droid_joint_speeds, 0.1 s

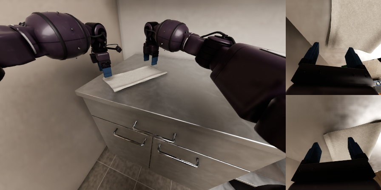R joints 119 61 -62 53 -96 98 -81, 910 -345 952, 3 -1 -100, -99 -15 -3, 76. L joints 136 29 -84 51 -82 89 -30, 863 -48 950, 4 0 -100, -99 -17 -4, 76. Torso joints 71. Camera 341 -35 1164, 72 -32 -62, -41 -91 0

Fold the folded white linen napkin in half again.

[0.00, 0.01, 0.00, 0.02, 0.00, 0.00, 0.01, 0.19, 0.01, 0.01, 0.00, 0.02, 0.00, 0.00, 0.01, 0.19, -0.001]
